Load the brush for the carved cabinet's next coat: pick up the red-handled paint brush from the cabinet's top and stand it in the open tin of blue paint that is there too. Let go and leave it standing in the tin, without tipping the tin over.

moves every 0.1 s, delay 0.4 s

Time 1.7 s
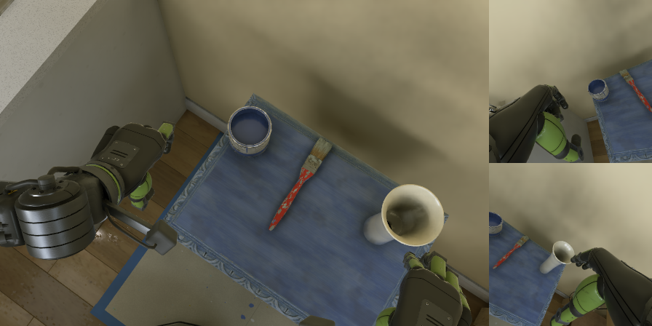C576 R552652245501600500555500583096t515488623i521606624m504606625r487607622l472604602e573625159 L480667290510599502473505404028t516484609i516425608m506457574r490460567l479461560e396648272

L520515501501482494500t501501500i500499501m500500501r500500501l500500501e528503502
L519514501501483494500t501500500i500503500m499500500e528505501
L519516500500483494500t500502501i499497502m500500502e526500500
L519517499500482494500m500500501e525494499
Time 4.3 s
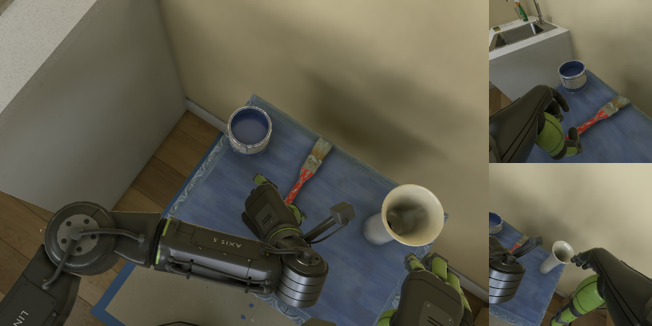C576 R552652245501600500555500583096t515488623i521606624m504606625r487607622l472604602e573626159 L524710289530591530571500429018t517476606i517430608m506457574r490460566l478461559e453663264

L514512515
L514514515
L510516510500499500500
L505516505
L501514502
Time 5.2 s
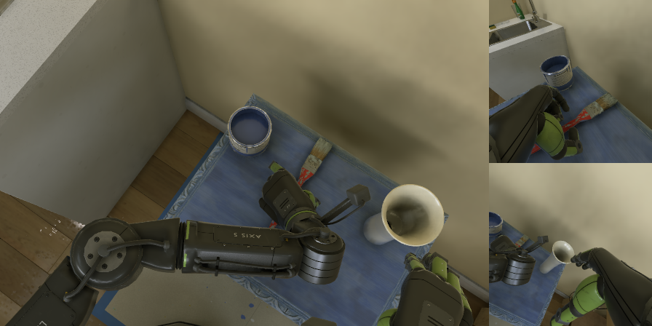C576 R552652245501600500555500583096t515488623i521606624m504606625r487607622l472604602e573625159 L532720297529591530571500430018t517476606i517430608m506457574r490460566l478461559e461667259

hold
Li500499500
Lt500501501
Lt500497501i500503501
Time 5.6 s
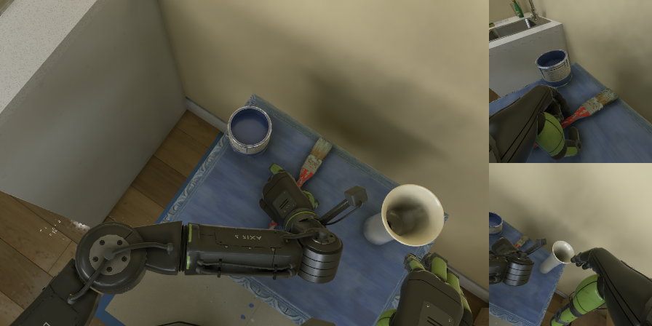C576 R552651245501600500555500583096t515488623i521606624m504606625r487607622l472604602e573625159 L532722297529591531571500430018t517476606i517430607m506457574r490460566l478461559e461669258

L498501500t500497500i500503500m500500499
L498499500t500494499i501507498m500500497r500500497l501500497
Lt501490497i502509496
Lm500500497r500500497
Lt501494498i501505498m500500497r500500497l501499498
Lt500496499i500503500m500500497l501499498
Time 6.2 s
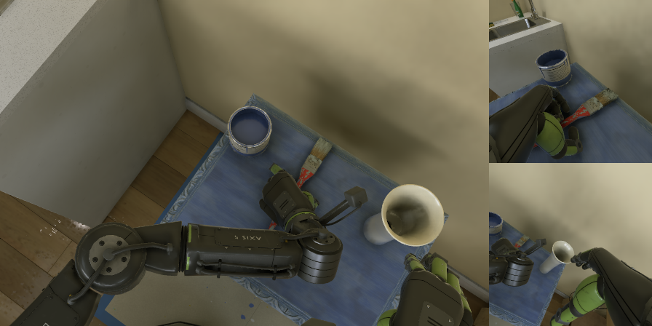C576 R552652245501600500555500583096t515488623i521606624m504606625r487607622l472604602e573625159 L532722297530591530571500430015t517474606i517432607m506457574r490460566l478461559e461669258

Lt499502503i499500504m500500504r500500504l500500503
Lt499504502i499499503r500500504
Lt500501500i500502500m500500501r500499501l500500501
Lt501492497i502509496m500500497r500500497l500500498
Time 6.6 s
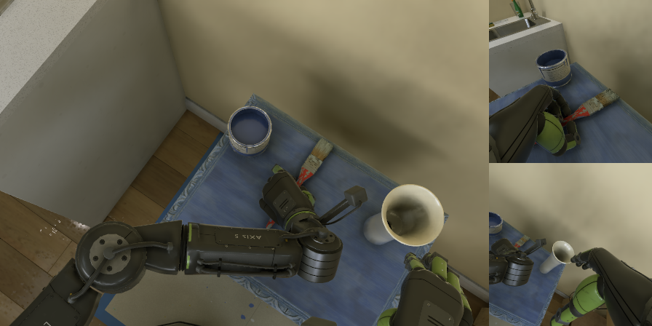C576 R552652245501600500555500583096t515488623i521606624m504606625r487607622l472604602e573625159 L532722297529591530571500430001t518465604i519440604m506457569r490460561l479460555e461669258

Lr500500497
Lt500502502i500498502m500500503r500500503l500501503
Lt500499500i499501500m500500503r500500502l500500502
Lt500495498i500504498m500499500r500499499l500499499
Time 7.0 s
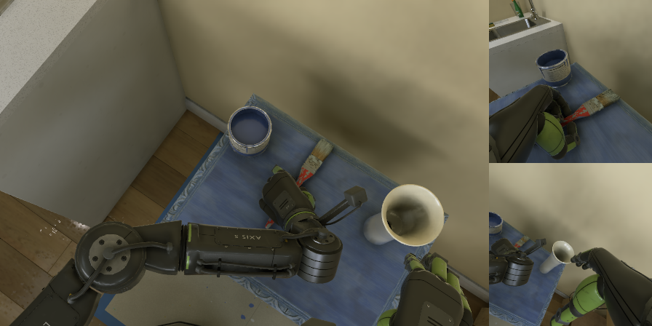C576 R552652245501600500555500583096t515488623i521606624m504606625r487607622l472604602e573625159 L532722297529591530571500430003t518467605i518441606m506457572r490459564l479460558e461669258

L499499500t501494497i501506497m500500497r500500497l501499497
L499496499t500498499i500503499m500500497r500500497
L499491499t501496499i501504499m500500497r500500497l501499498
L497484498m500500497l500500498
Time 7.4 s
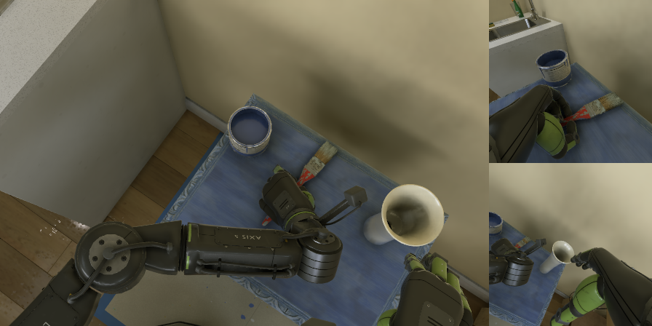C576 R552652245501600500555500583096t515488623i521606624m504606625r487607622l472604602e573625159 L532722297529591530571500430000t518465605i518442607m506457572r490460564l478460558e461669258

L496478496i501505498m500500497r500500497l500500498
L494474493t500495498i501506497m500500497r500499497l500500498e496485505
L493475492m500500497l500499498e495484505
L494484495t501494498i501506497r500499498l500499498
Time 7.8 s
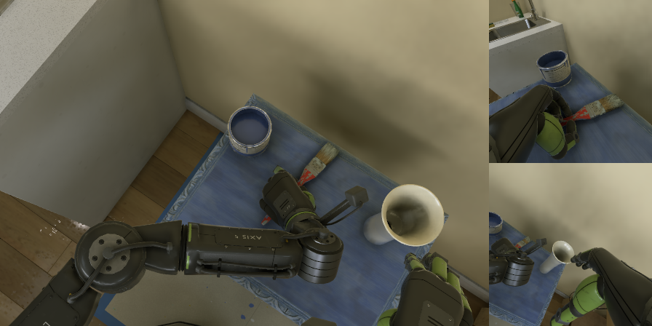C576 R552652245500600500555500583096t515488623i521606624m504606625r487607622l472604602e573625159 L532720297529591530571500430000t518464605i519443607m506457569r490459561l479459555e461667259

L497494498t501494497m500499498r499499498
Lt501493497i501507497l500499499
Li501507496r499499499
L498497500
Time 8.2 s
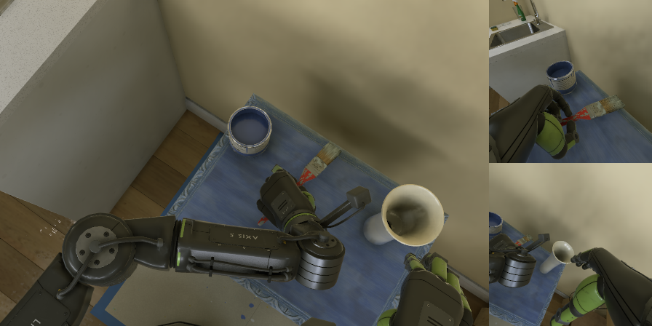C576 R552651245501600500555500583096t515488623i521606624m504606625r487607622l472604602e573625159 L530710294530591530571500430000t517464606i519443607m506457565r490459558l478459552e458662261

L491489503498503503500
L483481507497506507500
L476475510495508511500
L473473512494509513500
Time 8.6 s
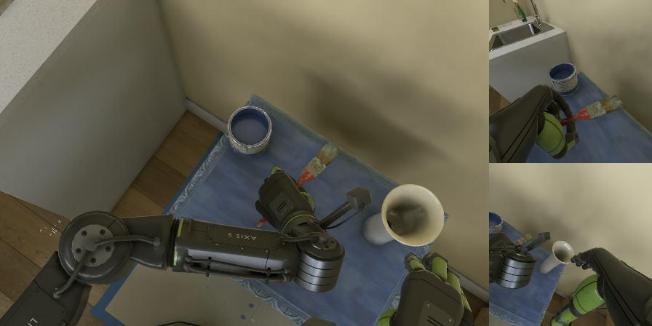C576 R552652245501600500555500583096t515488623i521606624m504606625r487607622l472604602e573625159 L530710294529591530571500430000t518464606i518443608m506456563r490458556l478458551e458661261

L472473514494511514500
L474475514494511514500t501492496i502508495m500499499r500499500
L475477514494510514500t501491496i502509495
L477479514493510514500e490481502
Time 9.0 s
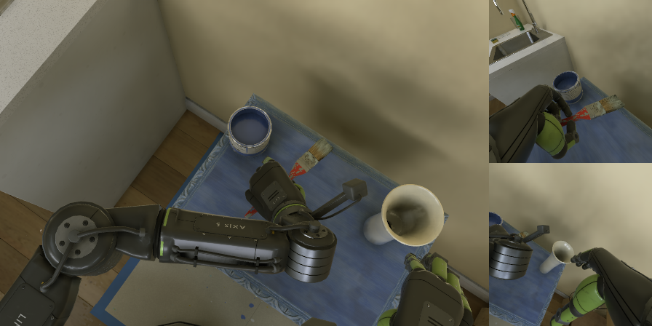C576 R552652245501600500555500583096t515488623i521606624m504606625r487607622l472604602e573625159 L522702297520595523564504424000t518464606i518443608m506456563r489458556l478458551e452655265

L478481515493511514500
L479481515494511514500t501492496i501508495
L480482515494510514500t501495498i501505497r500500499
L481484515494510514500t501494497i501506496
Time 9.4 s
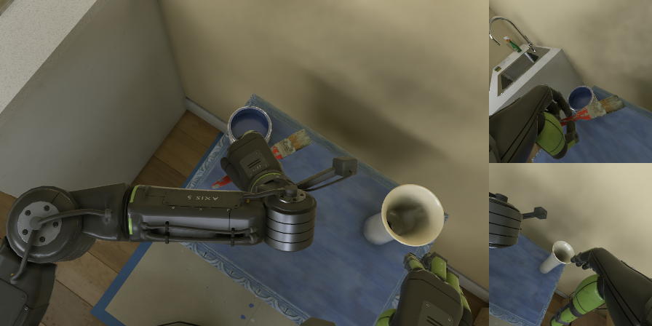C576 R552652245501600500555500583096t515488623i521606624m504606625r487607622l472604602e573625159 L511692302503599511550508414000t517464606i519443608m506455563r490457556l478458551e445647268

L482486515494511514500
L483488515494511514500t501493497i501507496
L484490515494511514500t501492496i501508495
L484492514494510514500t501491496i501509495
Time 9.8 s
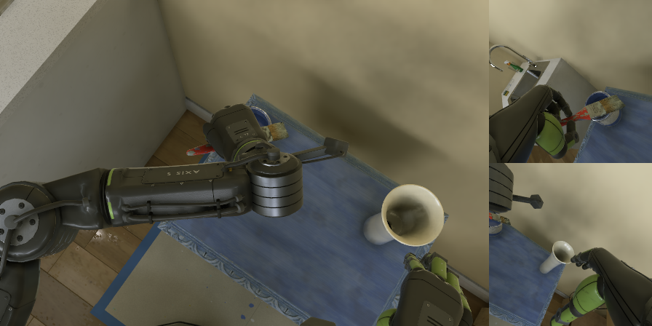C576 R552651245501600500555500583096t515488623i521606624m504606625r487607622l472604602e573625159 L502684309483599502534508406000t517464606i519443608m506455562r490457556l478458551e443642268

L487495511496508511500
L491498508497506508500t502491495
L495499504499504504500
hold
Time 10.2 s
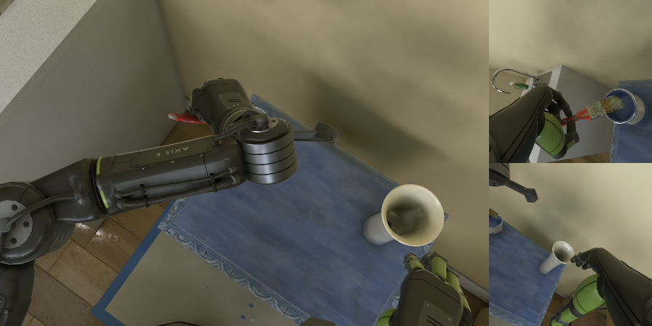C576 R552652245501600500555500583096t515488623i521606624m504606625r487607622l472604602e573625159 L494680315463593497517504402000t517464606i518443608m506455562r490457556l478458551e443640267

hold
L499499499500500500500
hold
L499499499
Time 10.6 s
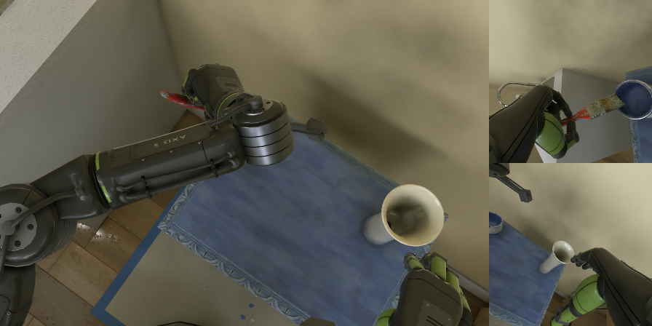C576 R552652245501600500555500583096t515488623i521606624m504606625r487607622l472604602e573625159 L490679318453588497509501400000t518464606i518443608m506455562r490457556l478458551e443639267

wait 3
L499498498
hold
hold
L498499499
hold
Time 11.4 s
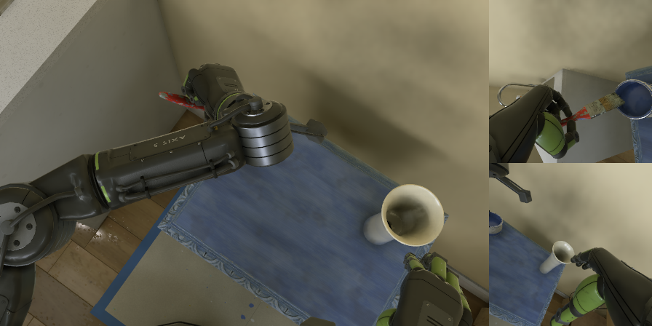C576 R552652245501600500555500583096t515488623i521606624m504606625r487607622l472604602e573625159 L490679318453588497509501400000t518464606i518443608m506455562r490457556l478458551e443639267

L501504499499501500500
L505513499496502501500
L508522499496502501500
L510528499
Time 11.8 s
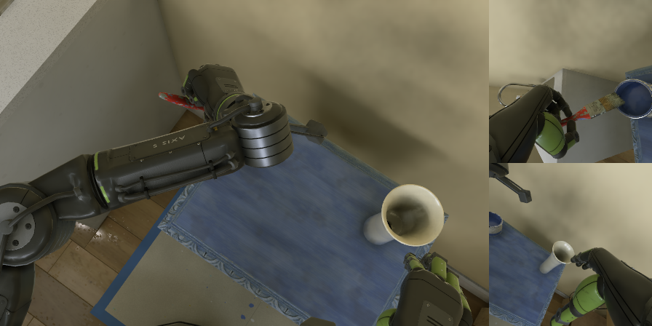C576 R552652245501600500555500583096t515488623i521606624m504606625r487607622l472604602e573625159 L490679318453588497509501400000t518464606i518443608m506455562r490457556l478458551e443639267

L510528500e514513496
L508525499
L506518499
L504515499
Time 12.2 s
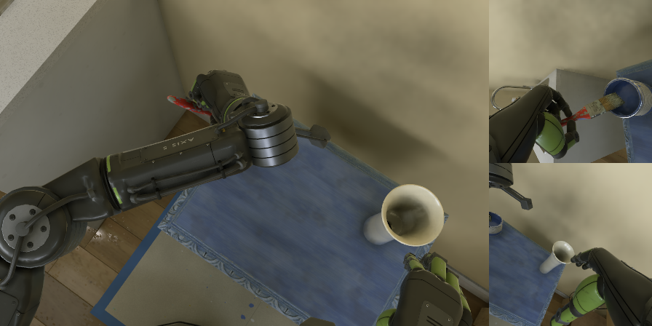C576 R552652245501600500555500583096t515488623i521606624m504606625r487607622l472604602e573625159 L494689318452588494507497400000t518464606i518443608m506455562r490457556l478458551e447644266

L503512500
L502509499t500492496i502510494
L501505499
hold
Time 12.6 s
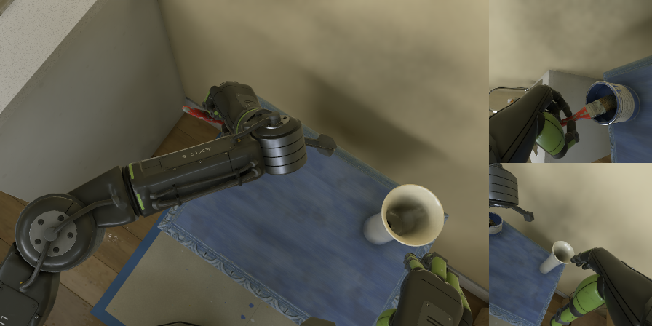C576 R552652245501600500555500583096t515488623i521606624m504606625r487607622l472604602e573625159 L497697318452588494507497400000t518464606i518443608m506455562r490457556l478458551e451649265

hold
hold
Lt500496498i501505497
Lt500500499i500501500
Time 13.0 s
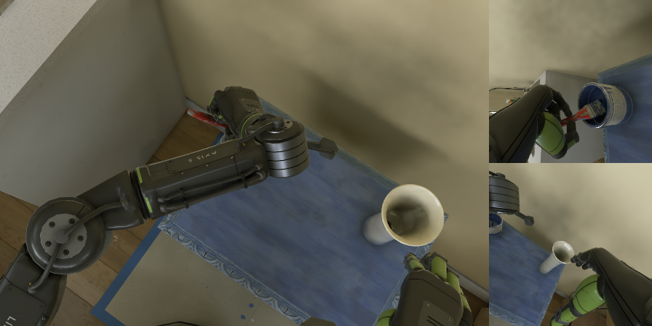C576 R552652245501600500555500583096t515488623i521606624m504606625r487607622l472604602e573625159 L498700318452588494507497400000t518464606i518443608m506455562r490457556l478458551e452651265

Lt500502500i500498500
Lt500504500i499495500
Lt500507500i499492499m500501503r500501502l500501501
Lt500505501m500501506r500502506l501502505
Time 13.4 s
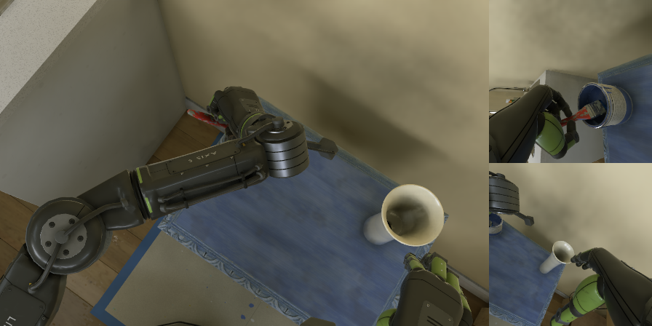C576 R552652245501600500555500583096t515488623i521606624m504606625r487607622l472604602e573625159 L498700318452588494507497400000t518464606i518443608m506455562r490457556l478458551e452651265

Lr500501504l500501503
Lt500501500i500499500m500500506r500503504l501502505
L500496499t499511500i499489500m500500506r500501505l501501504
L503490499t497516508i497479513m500501505l501501504
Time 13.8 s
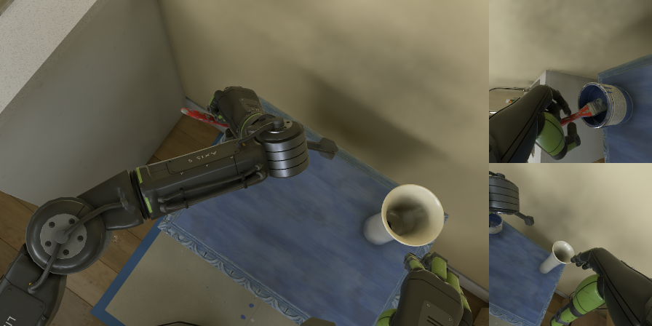C576 R552652245501600500555500583096t515488623i521606624m504606625r487607622l472604602e573625159 L498700318452588494507497400009t518470606i518436607m506456565r490458558l478459553e452651265

L507479499t498522516i498474518
L509467497t501522516r500500502l500500501
L508459494t501515509m500500501r500500501l500500501
L505457491i500497501
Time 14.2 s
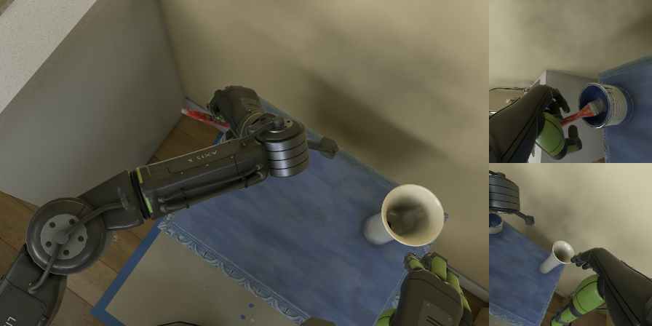C576 R552652245501600500555500583096t515488623i521606624m504606625r487607622l472604602e573625159 L499697319452588494507497400029t516482611i515420616m506456573r490460565l479461559e453650264

L501456489t499503500
L497456488t500502500i500498500
L495462489t499502500
L495470490e499483495
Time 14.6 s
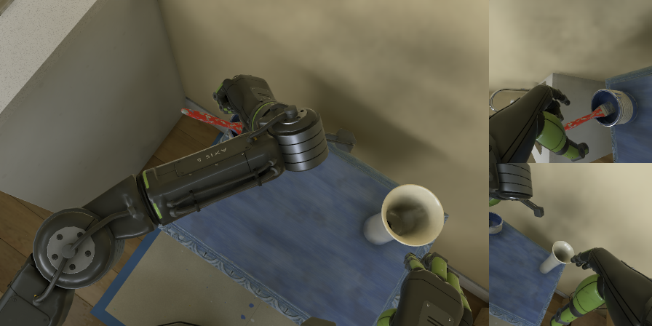C576 R552652245501600500555500583096t515488623i521606624m504606625r487607622l472604602e573625159 L503683316452588494507497400054t517500624i515406625m506457574r490460566l479461560e458643260

L496482493e500488496
Lt499500500
L498498499
hold
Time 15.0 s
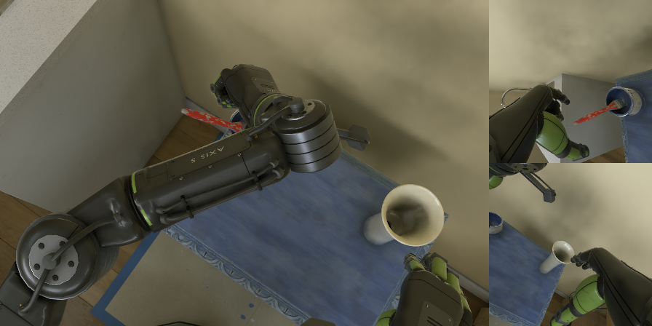C576 R552651245501600500555500583096t515488623i521606624m504606625r487607622l472604602e573625159 L502666311452588494507497400057t516503624i515404625m506457574r490460566l479461560e457634258

hold
hold
hold
hold
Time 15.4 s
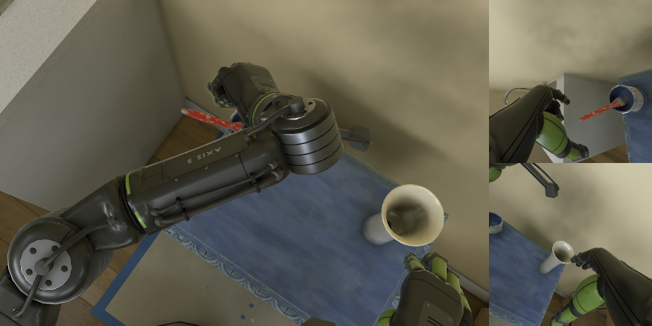C576 R552652245501600500555500583096t515488623i521606624m504606625r487607622l472604602e573625159 L502665311452588494507497400057t515503624i515404625m506457574r490460566l479461560e457633258

hold
hold
hold
hold
